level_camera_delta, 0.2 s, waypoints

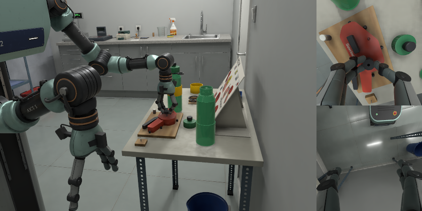R -167 373 499, 0 100 0, 37 0 93, 126, tips 0 -75 146, 12 74 147, -12 74 147. L 19 464 1147, 0 100 0, 79 0 -62, 16, tips 0 18 144, 12 -15 146, -12 -16 146. Base. Camera 536, -2 36 93, 100 5 0

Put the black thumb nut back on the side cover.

L500502500500500500485t500483492i500515494m500516494 B500500500
